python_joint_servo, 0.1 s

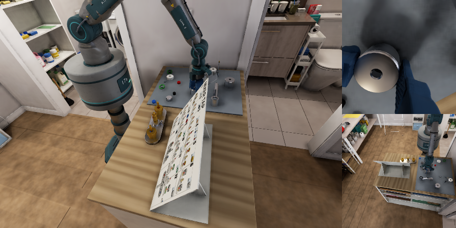R joints 1 54 95 0 31 142, 613 -9 38, 0 0 -100, 61 -80 0, 55. Torso joints 305. Base. Camera 694 -761 615, -23 68 -70, 97 24 -8
arm.servo_j([0.014, 0.940, 1.656, -0.007, 0.544, 2.483])
arm.gripper.move(0.055)
torso.move(0.305)
base.move(0.000, 0.000, 0.000)

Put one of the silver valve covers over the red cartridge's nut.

arm.servo_j([0.016, 0.901, 1.674, 0.004, 0.560, 2.490])
arm.gripper.move(0.049)
